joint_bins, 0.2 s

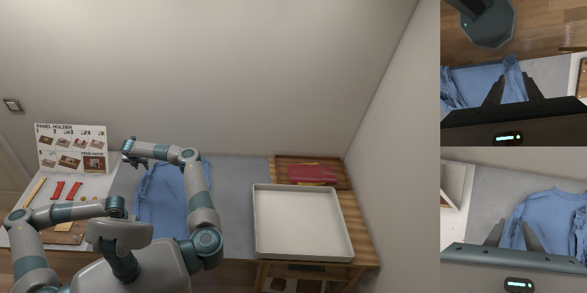R joints 85 16 -95 64 -111 77 -101, 819 -137 121, 31 -15 -94, -45 -89 -1, 49. L joints 78 19 -92 124 -103 91 -101, 426 17 108, 0 0 -100, 44 90 0, 49. Torso joints 741. Base. Camera -331 -94 1349, 65 -30 -70, -40 -92 2

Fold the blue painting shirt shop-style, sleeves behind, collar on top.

125 122 127 116 129 127 124 92 124 129 126 124 123 124 123 92 128 128 128 128
